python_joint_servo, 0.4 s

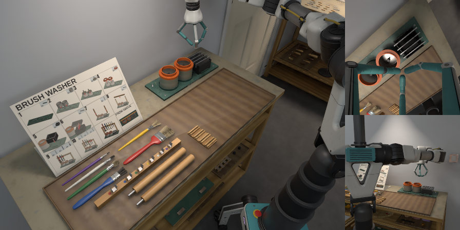R joints 66 81 -58 69 -96 102 10, 437 -623 170, -11 3 -99, -91 39 11, 11, tips 0 -12 167, 10 6 168, -10 6 167. Torso joints 386. Base. Camera 532 498 851, 0 -70 -72, -100 -2 2
arm.servo_j([1.152, 1.409, -1.005, 1.207, -1.684, 1.780, 0.172])
arm.gripper.move(0.011)
arm.move_thumb(0.000, -0.012, 0.167)
arm.move_index(0.010, 0.006, 0.168)
arm.move_middle(-0.010, 0.006, 0.167)
torso.move(0.386)
base.move(0.000, 0.000, 0.000)

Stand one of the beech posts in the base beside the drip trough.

arm.servo_j([1.148, 1.379, -0.992, 1.416, -1.665, 1.781, 0.042])
arm.move_thumb(0.000, -0.012, 0.168)
arm.move_index(0.011, 0.006, 0.168)
